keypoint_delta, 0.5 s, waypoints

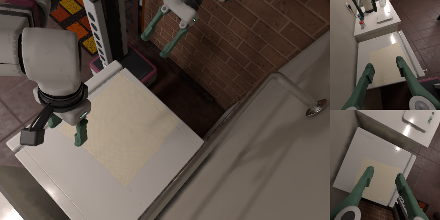R -153 452 107, -17 95 -26, -84 0 55, 55. L 36 450 348, -54 65 -54, -71 0 70, 55. Camera 1669, 12 93 33, 99 -13 0

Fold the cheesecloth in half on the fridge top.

R500621501501500500501501500 L500621500500501501500501501
